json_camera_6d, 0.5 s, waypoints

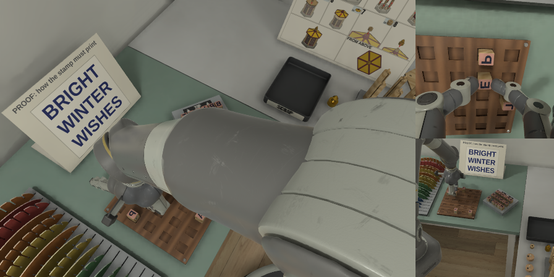R -157 145 731, -11 45 88, -85 -50 16, 17, tips 0 -21 176, 30 119 161, 0 19 177, -30 120 160. Camera 749, 5 -49 -87
{"arm": {"position": [-0.157, 0.145, 0.731], "rotation": [-0.514, 0.737, -0.440, -0.852, -0.501, 0.156], "gripper": 0.017, "thumb": [0.000, -0.021, 0.176], "index": [0.030, 0.119, 0.161], "middle": [0.000, 0.019, 0.177], "ring": [-0.030, 0.120, 0.160]}}

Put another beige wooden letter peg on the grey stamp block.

{"arm": {"position": [-0.155, 0.127, 0.698], "rotation": [-0.514, 0.737, -0.440, -0.851, -0.501, 0.156], "gripper": 0.002, "thumb": [0.000, -0.011, 0.172], "index": [0.030, 0.105, 0.171], "middle": [0.000, 0.007, 0.173], "ring": [-0.030, 0.105, 0.170]}}
